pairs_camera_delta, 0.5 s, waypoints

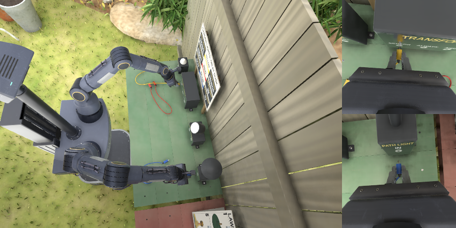R 103 362 1225, 46 28 84, 14 91 -38, 14. L 41 -214 1463, 45 29 85, 13 92 -38, 14. Base. Camera 1315, 5 -39 -92

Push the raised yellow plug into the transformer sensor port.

R: position x=+0 y=+0 z=+0 grip=-14 | L: position x=+3 y=-2 z=-1 grip=-14
